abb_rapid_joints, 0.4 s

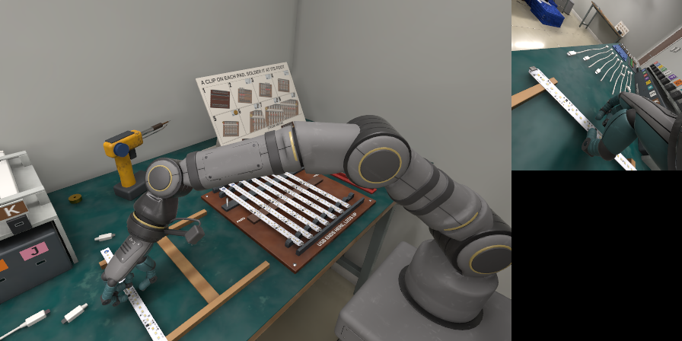R joints -44 46 0 62 34 50 -64, 416 468 13, 0 0 -100, -1 100 0, 10, tips 15 24 90, 14 56 92, 5 37 62. Torso joints 378. Base. Camera 61 520 450, 62 -59 -52, -68 -74 2
MoveAbsJ [-44.3,46.0,0.1,62.1,34.5,50.0,-63.6], vmax, fine, tool0;
g_MoveTo 10.1;
Set_thumb [14.6,23.6,90.3];
Set_index [14.3,55.8,91.8];
Set_middle [5.3,36.8,61.9];
Set_torso [377.7];
Set_base [0.0,0.0,0.0];

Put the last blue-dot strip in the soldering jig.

MoveAbsJ [-43.9,47.0,0.7,63.2,34.9,48.1,-65.0], vmax, fine, tool0;
g_MoveTo 10.2;
Set_thumb [14.7,22.8,90.3];
Set_index [14.2,55.7,91.7];
Set_middle [5.2,37.0,62.0];
Set_base [0.0,-0.1,0.0];
